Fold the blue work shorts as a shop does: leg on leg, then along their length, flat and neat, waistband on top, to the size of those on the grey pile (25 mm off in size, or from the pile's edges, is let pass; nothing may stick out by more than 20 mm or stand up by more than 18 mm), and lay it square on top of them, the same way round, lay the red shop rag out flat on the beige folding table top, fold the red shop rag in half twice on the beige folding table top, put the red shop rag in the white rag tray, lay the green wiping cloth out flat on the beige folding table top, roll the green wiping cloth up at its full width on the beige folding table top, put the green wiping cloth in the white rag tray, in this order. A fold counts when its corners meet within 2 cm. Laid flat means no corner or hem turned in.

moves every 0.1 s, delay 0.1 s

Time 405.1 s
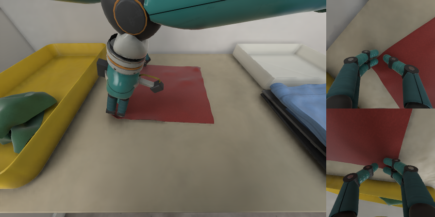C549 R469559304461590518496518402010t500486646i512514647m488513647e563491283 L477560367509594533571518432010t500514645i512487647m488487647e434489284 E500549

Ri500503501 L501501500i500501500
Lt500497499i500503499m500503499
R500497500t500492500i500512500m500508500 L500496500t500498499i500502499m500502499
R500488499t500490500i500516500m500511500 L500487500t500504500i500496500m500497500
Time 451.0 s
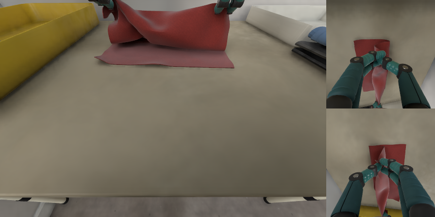C548 R529506324501599516492516402000t500495646i512506647m488507647e600462298 L470505329501599516508484598000t500499641i512503642m488495645e399463296 E500549

R502493524498500500500 L502492523498500501500
R502494526498500500500 L502494526498500500500
R502495527498500500500 L502496527497500500500
R502496527497500500500 L502496527497500500500e515492508
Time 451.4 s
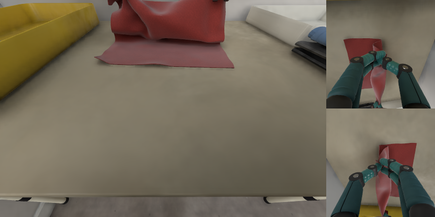C548 R530503335501599511492511401000t500495646i512506647m488507647e597460300 L471502339501599512508488599000t500499641i512503642m488495645e405461300 E500549

R502497525497500500500 L503497525498500500500
R502499522498500500500e491495505 L503499522498500500500
R502505517499500500500 L502505517
R501510512499500501500 L501510512499500500500
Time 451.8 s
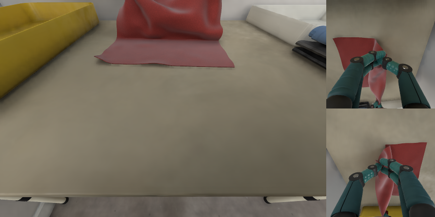C548 R531502346501600507492507401000t500495646i512506647m488507647e592458302 L472501350501600507508493599000t500499641i512503642m488495645e411458303 E500549

R501513508 L501513508
R501513505500500500500 L501513506499500500500
R500508503 L501508503
hold
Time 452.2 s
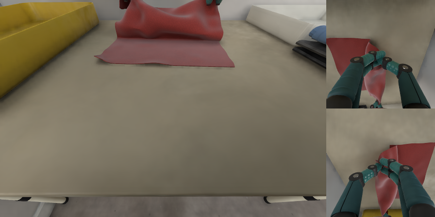C548 R531507349500600506492506400000t500495646i512506647m488507647e591460303 L473506353501600505508495600000t500499641i512503642m488495645e414460304 E500549

R500500500500500500500
hold
hold
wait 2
R500501496 L500502497
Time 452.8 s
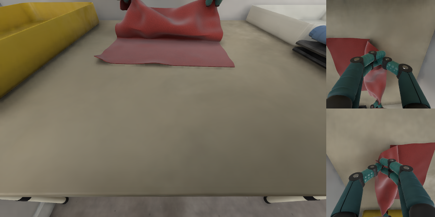C548 R531507349500600506492506400000t500495646i512506647m488507647e591460303 L473506353501600506508494600000t500499641i512503642m488495645e414461304 E500549

R500502492 L499503493501500500500
R500504489501500500500 L499504489502500500500
R499505487502500500500 L500505486
R499505484 L499507485501500500500
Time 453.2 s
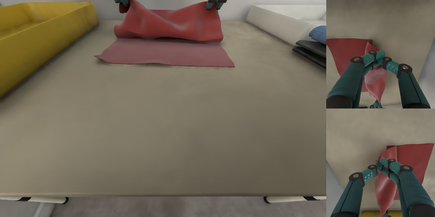C548 R531508345500600507492507401000t500495646i512506647m488507647e592461302 L473508350500600508508492599000t500499641i512503642m488495645e412462303 E500549

R499505483501500500500 L498507484502500500500
R500506482502500500500 L498508483502500500500
R500507482503500500500 L498508483503500499500
R499508483504500500500 L499508483504500499500
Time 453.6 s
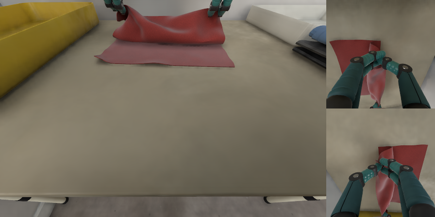C548 R531511338500599510492510401000t500495646i512506647m488507647e596463300 L472511342500599511508489599000t500499641i512503642m488495645e407464301 E500549

R498509483504500500500 L498508482504500500500
R498508483504500499500 L498509483504500500500
R498508482505500499500 L498509483505500499500
R498508482506500500500 L498509483505500499500
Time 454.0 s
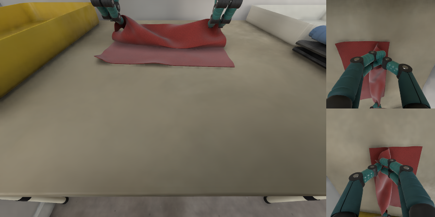C548 R530514330501599517492517402000t500495646i512506647m488507647e599465298 L471515335501598518508482598000t500499641i512503642m488495645e402467298 E500549

R498509482506500500500 L499508483505500500500
R498508484505500499500 L499508483506500500500
R498507486505500499500 L498507485506500499500
R499505489504500500500 L498505488504500499500
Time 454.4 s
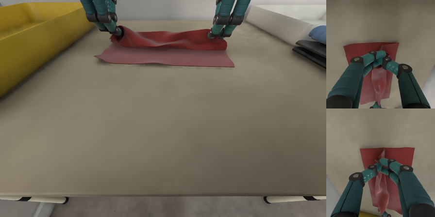C548 R529518323502597526493526404000t500495646i512506647m488507647e601467297 L471518328502596527508473596000t500499641i512503642m488495645e398469294 E500549

R500503492503500500500 L499503492503500500500
R500502496 L500502496
hold
hold
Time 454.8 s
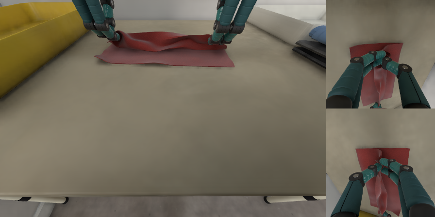C548 R529519320502595530493530405000t500495646i512506647m488507647e602469296 L470519325502595531508469595000t500499641i512503642m488495645e396471293 E500549

hold
R500500497501500500500 L500500498501500500500
R500501495 L499501495
R500502493502500500500 L499502493501500500500
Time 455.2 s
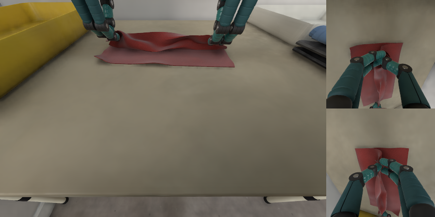C548 R529519319502595530493530405000t500495646i512506647m488507647e602469296 L470519324502595531508469595000t500499641i512503642m488495645e396471293 E500549

R500502492503500500500 L499502491502500500500
R500502490503500499500 L499501490503500500500
R499502489502500499500 L499501488503500499500
R499503489502500500500 L499502488
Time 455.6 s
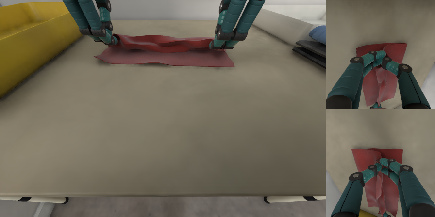C548 R529520316502594534493534406000t500495646i512506647m488507647e602470296 L470520320503594535508465593000t500499641i512503642m488495645e394471292 E500549

R500503490502501500500 L499502489501500500500
R500502492502500500500 L499501492502500500500
R499501495 L499501495
hold
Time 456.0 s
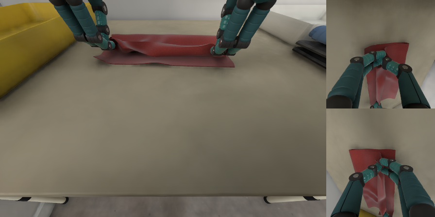C548 R529521312502593537493537407000t500495646i512506647m488507647e601472296 L469521316503593537507463593000t500499641i512503642m488495645e393473290 E500549

R500500499
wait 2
R501501501 L500501502
L500502505
hold
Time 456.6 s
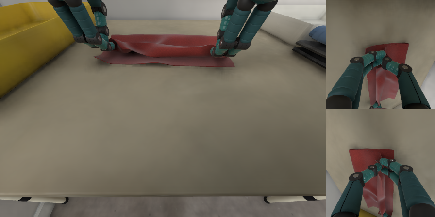C548 R529521311502593537493537407000t500495646i512506647m488507647e601472296 L469521316503593537507463593000t500499641i512503642m488495645e393473290 E500549

hold
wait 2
Rt500512493i500492496m500490495 Lt500494496i500502499m500509495
Rt500497497i500505498m500503498 Lt500509501i500488503m500496499
Rt500483499i500516500m500515499 Lt500521504i500477505m500484501
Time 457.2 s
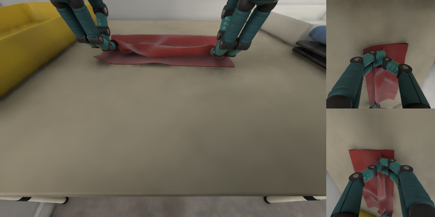C548 R529521311502593537493537407000t500494646i512506647m488507647e601472296 L469521317503593537507463593000t500499641i512502642m488495645e393473290 E500549

Rt500480500i500519500m500518500 Lt500526505i500480504m500480502
Rt500482501i500517501m500517501 Lt500529505i500479504m500481501
Rt500491500i500508500m500508500 Lt500513501i500488501m500490500
Rt500497500m500503500 Lt500504500m500497500
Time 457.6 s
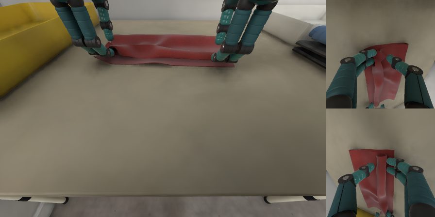C548 R529521311502593537493537407031t500475646i512524646m488523647e601472296 L469521317503593537507463593030t500525646i512481646m488476647e393473290 E500549

Lm500501500
Lt500498500
hold
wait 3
R500500496498501500500 L499499497498500500500
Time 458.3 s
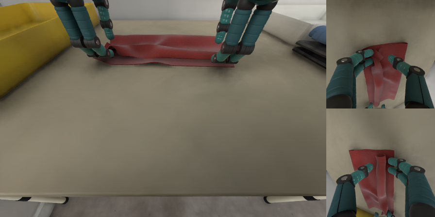C548 R529521311502593537493537407034t500474646i512525646m488525646e601472296 L469521317503593537507463593033t500526645i512476646m488475647e393473290 E500549

R500499493495501500500 L498499493496500501500
R501498490493500500500 L498498489494500501500
R502496488490500501500 L498495488492500501500
R502491488488500501500 L497490488491500501500
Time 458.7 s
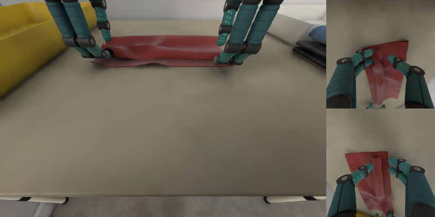C548 R529521308502596529492529405034t500474646i512525646m488525646e601472296 L469521313502595530508470595033t500526645i512476646m488475647e393472290 E500549

R502485490488500501500e504486500 L498485489491500501500
R502482494490500501500 L498483493492500501500
R503482499492500501500 L498483498493500501500
R503483502494500500500 L497483501494500500500
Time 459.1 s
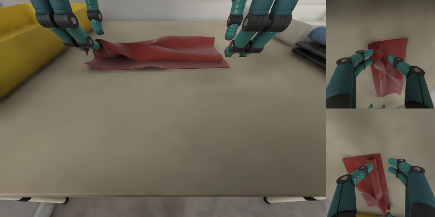C548 R530515304501599513492513401034t500474646i512525646m488525646e603467295 L468515309501598518508482598033t500526645i512475646m488475647e393468291 E500549

R504483505496500500500 L498483503495499500500
R504484507497500500500 L498484505496500501500
R504485508498500500500 L499485507497500501500
R503488508498500500500 L499487507498500500500
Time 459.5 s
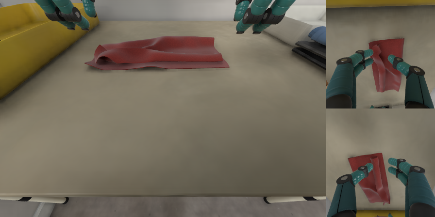C548 R532507306501600507492507401034t500474646i512525646m488525646e604462295 L467507310500599511508489599033t500526645i512475646m488475647e394464292 E500549

R502491507 L500491506498500500500
R501495504 L500495504
R500498502
hold
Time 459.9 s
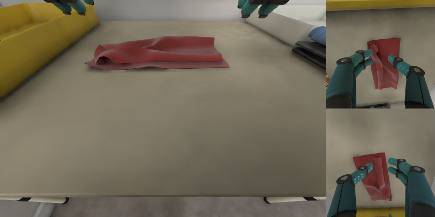C548 R532504308501600506492506401034t500474646i512525646m488525646e604460295 L467504313500600509508491599033t500526645i512475646m488475647e394461293 E500549

hold
R498502502499499500500t500496500i500505500m500505500 L505502501499499500500t500505500i500496500m500496500
R496504504t500489500i500511500m500511500 L511504501t500512500i500489500m500488500
R494507507499498501500m500511500 L516506502499498500500t500511500i500489500m500489500e515501509
R492509508499497501500 L520508501498497500500e517497511
